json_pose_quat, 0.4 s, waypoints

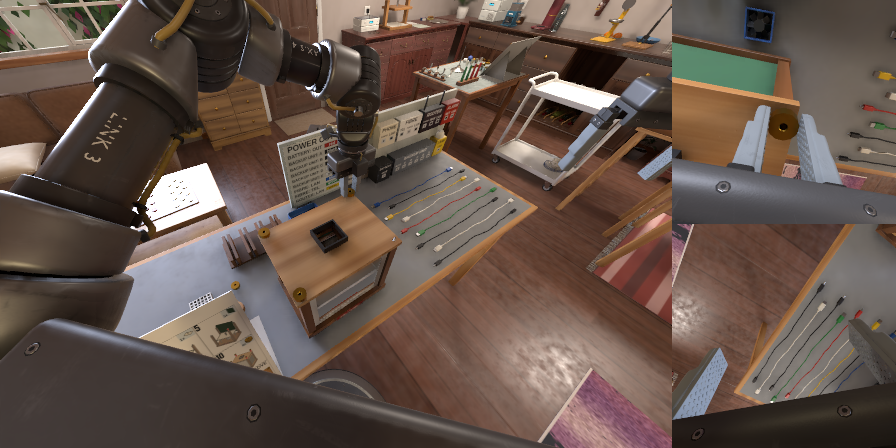R 521 -360 1232, 0 0 -100, 0 100 0, 110. L 592 75 1041, 0 0 -100, 69 -72 0, 26. Base. Head 12 50. Camera 127 16 1454, 63 13 -77, 21 -98 0
{"right": {"position": [0.521, -0.360, 1.232], "rotation": [0.001, 0.000, -1.000, 0.000], "gripper": 0.110}, "left": {"position": [0.592, 0.075, 1.041], "rotation": [0.001, -0.927, -0.374, -0.002], "gripper": 0.026}, "base": [0.000, 0.000, 0.000], "head": [0.207, 0.874]}

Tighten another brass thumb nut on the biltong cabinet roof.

{"right": {"position": [0.520, -0.360, 1.232]}, "left": {"position": [0.590, 0.073, 1.041], "rotation": [0.000, -0.997, 0.083, 0.001], "gripper": 0.013}}
